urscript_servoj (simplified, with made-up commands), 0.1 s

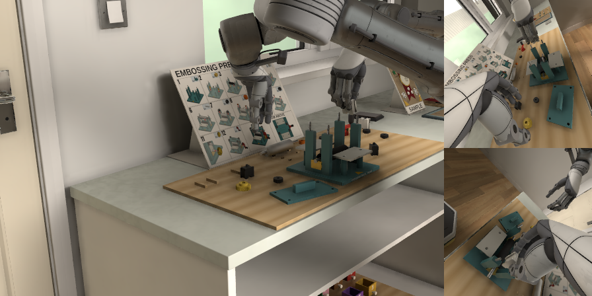R joints 84 54 -59 120 100 -70 -11, 550 -48 945, 13 -14 -98, -5 99 -15, 15, tips 16 35 134, 25 66 135, 7 66 135, -11 61 131. L joints 118 87 -112 119 126 -42 -22, 569 280 956, 0 0 -100, -49 87 0, 62, tips 12 -12 134, 25 -90 136, 7 -90 135, -12 -90 131. Torso joints 554. Base. Camera -283 1229 1281, 69 -67 -29, -70 -71 -3
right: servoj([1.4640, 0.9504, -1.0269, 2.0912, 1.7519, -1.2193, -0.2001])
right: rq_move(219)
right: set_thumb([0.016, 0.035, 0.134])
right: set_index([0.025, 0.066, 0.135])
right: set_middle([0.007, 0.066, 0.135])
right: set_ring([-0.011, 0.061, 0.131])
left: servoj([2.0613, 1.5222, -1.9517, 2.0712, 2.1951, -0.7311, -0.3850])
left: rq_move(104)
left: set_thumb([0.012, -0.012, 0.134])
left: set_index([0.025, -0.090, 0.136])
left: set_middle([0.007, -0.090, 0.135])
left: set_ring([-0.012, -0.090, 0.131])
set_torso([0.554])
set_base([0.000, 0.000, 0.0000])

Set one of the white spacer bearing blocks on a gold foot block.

right: servoj([1.4441, 0.9432, -1.0445, 2.0940, 1.7302, -1.2046, -0.2078])
right: rq_move(254)
right: set_thumb([0.015, 0.047, 0.130])
right: set_index([0.024, 0.059, 0.133])
right: set_middle([0.006, 0.061, 0.133])
right: set_ring([-0.011, 0.062, 0.131])
left: servoj([2.0614, 1.5231, -1.9522, 2.0725, 2.1943, -0.7303, -0.3846])
set_base([0.000, 0.000, -0.0001])
